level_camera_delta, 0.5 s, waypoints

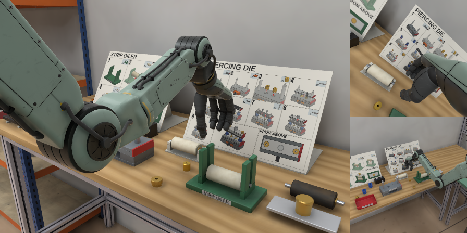R 95 314 803, 0 100 0, 58 0 82, 50, tips 19 22 149, 27 90 150, 5 90 150, -17 91 146. Base. Camera 428, 0 33 94, 100 1 0

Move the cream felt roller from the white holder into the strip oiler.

R431517560500499500501t500500500i500501500m500500500r500500500
